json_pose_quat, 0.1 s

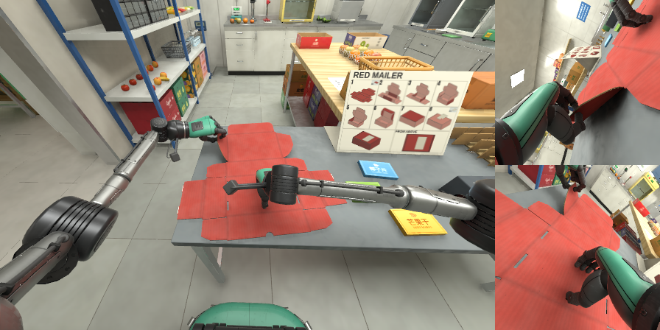R 459 -34 17, 0 0 -100, 100 9 1, 54, tips 14 11 124, 21 80 125, 4 81 125, -12 81 122, -28 84 110. L 700 122 57, 51 -45 -73, -2 85 -53, 0, tips 19 -36 107, 19 -49 108, 7 -45 63, -11 -43 56, -22 -42 51. Base. Head 2 36. Camera 166 2 461, 69 2 -72, 3 -100 -1
{"right": {"position": [0.459, -0.034, 0.017], "rotation": [0.001, 0.673, 0.740, 0.002], "gripper": 0.054, "thumb": [0.014, 0.011, 0.124], "index": [0.021, 0.080, 0.125], "middle": [0.004, 0.081, 0.125], "ring": [-0.012, 0.081, 0.122], "little": [-0.028, 0.084, 0.110]}, "left": {"position": [0.700, 0.122, 0.057], "rotation": [0.250, -0.083, 0.928, -0.264], "gripper": 0.000, "thumb": [0.019, -0.036, 0.107], "index": [0.019, -0.049, 0.108], "middle": [0.007, -0.045, 0.063], "ring": [-0.011, -0.043, 0.056], "little": [-0.022, -0.042, 0.051]}, "base": [0.000, 0.000, 0.000], "head": [0.028, 0.624]}

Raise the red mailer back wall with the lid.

{"right": {"position": [0.459, -0.036, 0.006], "rotation": [0.006, 0.675, 0.738, 0.002], "gripper": 0.039, "thumb": [0.018, 0.016, 0.125], "index": [0.021, 0.081, 0.125]}, "left": {"position": [0.692, 0.120, 0.077], "rotation": [0.253, -0.059, 0.939, -0.227], "thumb": [0.021, -0.056, 0.093], "index": [0.024, -0.030, 0.091], "little": [-0.021, -0.041, 0.051]}}
